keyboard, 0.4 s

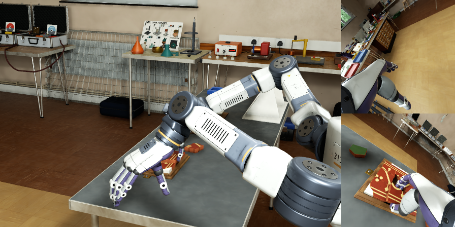R 12 646 1491, -4 100 -7, -91 0 41, 45, tips 15 16 124, 24 76 125, 7 76 125, -10 42 56, -22 42 51. L -60 470 871, 0 100 0, 96 0 27, 96, tips 15 12 123, 21 -106 124, 4 -106 125, -13 -107 122, -28 -104 102. Base. Camera 688, 0 30 95, 100 -2 0

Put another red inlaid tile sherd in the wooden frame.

R> f8 w1 x15
